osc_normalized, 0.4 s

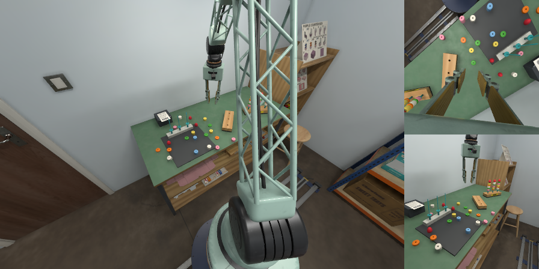R 730 -353 258, 1 -3 -100, 71 71 -1, 42. Camera 48 167 785, 59 -37 -72, -54 -84 0

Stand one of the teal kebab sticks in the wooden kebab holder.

[0.179, 0.488, -0.008, 0.004, 0.009, -0.001, 0.59]
